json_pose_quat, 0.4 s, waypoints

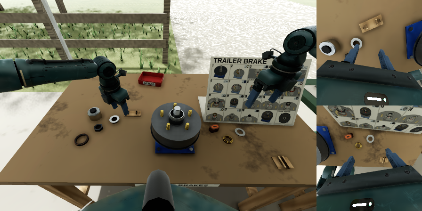R 483 -367 998, 0 0 -100, 26 -97 0, 92. L 541 166 899, 7 -6 -100, -57 -82 0, 58. Base. Head 0 44. Camera 111 0 1337, 72 0 -70, 0 -100 0
{"right": {"position": [0.483, -0.367, 0.998], "rotation": [0.001, -0.992, -0.130, 0.000], "gripper": 0.092}, "left": {"position": [0.541, 0.166, 0.899], "rotation": [0.016, 0.954, -0.297, 0.043], "gripper": 0.058}, "base": [0.000, 0.000, 0.000], "head": [0.001, 0.769]}

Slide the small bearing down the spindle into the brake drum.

{"right": {"rotation": [0.000, -0.991, -0.130, 0.000]}, "left": {"position": [0.555, 0.213, 0.861], "rotation": [0.001, 0.991, -0.133, 0.001]}}
